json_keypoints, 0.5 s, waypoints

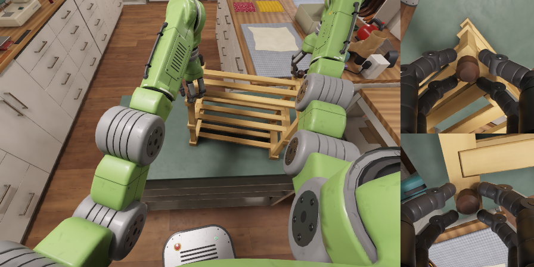R 600 -515 350, 0 0 -100, 49 87 0, 23, tips 18 -20 147, 18 19 146, -18 19 147, -18 -19 147. L 564 -67 349, 0 0 -100, 90 43 0, 23, tips 18 19 147, 18 -19 147, -18 -19 146, -18 19 146. Base. Camera 105 -16 802, 54 -10 -84, -19 -98 0
{"right": {"points": [600.1, -514.6, 469.5, 589.6, -533.3, 349.5, 610.7, -495.8, 349.6], "thumb": [18.3, -19.5, 146.6], "index": [18.4, 19.4, 146.5], "middle": [-18.4, 19.4, 146.7], "ring": [-18.4, -18.9, 146.8]}, "left": {"points": [564.3, -67.9, 468.9, 583.4, -58.4, 348.9, 544.8, -76.6, 348.9], "thumb": [18.1, 19.4, 146.8], "index": [18.4, -19.3, 146.6], "middle": [-18.4, -19.0, 146.5], "ring": [-18.4, 19.3, 146.4]}, "base": [0.0, 0.0, 0.000]}

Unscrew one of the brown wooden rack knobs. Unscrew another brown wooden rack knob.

{"right": {"points": [599.2, -514.4, 469.2, 578.2, -514.1, 349.1, 621.5, -515.2, 349.3], "thumb": [18.2, -19.4, 146.6], "index": [18.4, 19.8, 147.0], "middle": [-18.4, 19.5, 147.0], "ring": [-18.4, -19.5, 146.7]}, "left": {"points": [564.1, -67.4, 468.4, 580.8, -79.6, 348.4, 547.2, -53.7, 348.5], "thumb": [18.2, 19.2, 146.8], "index": [18.4, -19.2, 146.6], "middle": [-18.4, -19.6, 146.3], "ring": [-18.4, 19.5, 147.0]}}
